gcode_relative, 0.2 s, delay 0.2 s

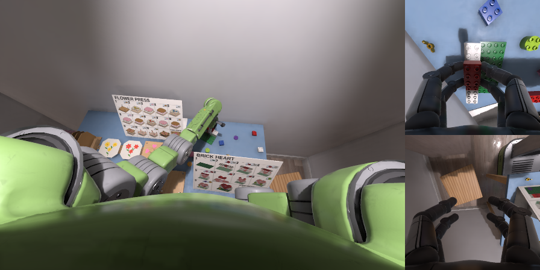R 101 -589 1031, -1 0 -100, 6 100 0, 57, tips 18 -36 147, 18 37 146, -18 36 146, -18 -37 146. L 521 -4 845, 0 -1 -100, -90 44 0, 25, tips 19 20 146, 18 -21 146, -18 -21 146, -18 20 145. Base. Camera 91 4 1670, 42 5 -91, 11 -99 0

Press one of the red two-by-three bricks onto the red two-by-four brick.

T1 G91 G1 X0.0 Y0.0 Z0.0 A0.0 B0.0 C0.0 S57.4
T2 G91 G1 X-0.2 Y-0.1 Z-4.8 A0.0 B0.0 C0.0 S9.9
